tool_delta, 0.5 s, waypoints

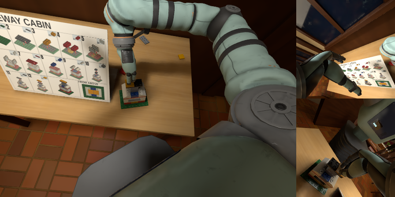R -20 402 259, 0 100 0, 16 0 -99, 4, tips 12 31 105, 18 47 105, 3 48 105. L -185 89 246, 0 100 0, 49 0 -87, 81, tips 13 10 103, 18 -89 104, 3 -90 105. Base. Head -30 55. Camera 1267, 10 91 41, 99 -11 0

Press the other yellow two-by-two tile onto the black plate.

R581432500500500563499t500500500i500500500m500500500 L500500500 B500500500 E501500
